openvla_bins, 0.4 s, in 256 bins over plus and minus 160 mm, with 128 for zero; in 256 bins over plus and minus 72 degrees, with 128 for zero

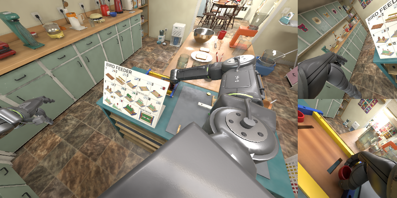R 185 -108 807, 1 62 78, 32 -74 59, 41, tips 12 12 104, 20 65 105, 5 66 105, -8 36 47, -18 35 43. L -416 52 422, -9 40 91, 33 88 -35, 81, tips 13 10 103, 18 -89 104, 3 -90 105, -11 -90 102, -24 -88 86. Base. Head -35 52. Camera 602, 0 -61 -79

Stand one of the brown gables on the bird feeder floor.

128 128 128 128 128 128 172 128 128 128 128 129 128 128 128 128 128 127 132 128 127 130 128 128 128 128 128 128 255 128 128 128 128 128 128 128 128 128 128 128 128 128 128 128 128 128 128 128 128
